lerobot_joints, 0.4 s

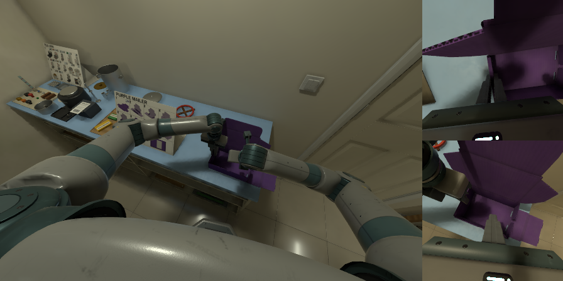R joints 45 25 -75 131 26 -105 83, 478 -48 147, 44 8 -90, 6 -100 -6, 0. L joints 54 26 -79 100 57 -89 60, 542 86 57, 2 -1 -100, -18 -98 1, 9. Torso joints 870. Base. Head 12 54. Camera 126 15 765, 57 12 -81, 21 -98 0
{"right_j1.pos": 44.7, "right_j2.pos": 25.1, "right_j3.pos": -75.4, "right_j4.pos": 131.0, "right_j5.pos": 26.2, "right_j6.pos": -104.7, "right_j7.pos": 82.9, "right_grip.pos": 0, "left_j1.pos": 54.2, "left_j2.pos": 25.9, "left_j3.pos": -79.0, "left_j4.pos": 99.7, "left_j5.pos": 56.8, "left_j6.pos": -88.8, "left_j7.pos": 60.2, "left_grip.pos": 7, "t1.pos": 869.8, "forward.pos": 0.0, "left.pos": 0.0, "turn_left.pos": 0.0, "pan.pos": 12.0, "tilt.pos": 53.9}

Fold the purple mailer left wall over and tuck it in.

{"right_j1.pos": 54.4, "right_j2.pos": 34.4, "right_j3.pos": -71.0, "right_j4.pos": 118.0, "right_j5.pos": 61.1, "right_j6.pos": -100.9, "right_j7.pos": 85.5, "right_grip.pos": 0, "left_j1.pos": 55.0, "left_j2.pos": 28.9, "left_j3.pos": -78.3, "left_j4.pos": 97.4, "left_j5.pos": 58.2, "left_j6.pos": -87.0, "left_j7.pos": 55.5, "left_grip.pos": 4, "t1.pos": 869.5, "forward.pos": -0.1, "left.pos": 0.0, "turn_left.pos": 0.0, "pan.pos": 11.8, "tilt.pos": 53.9}
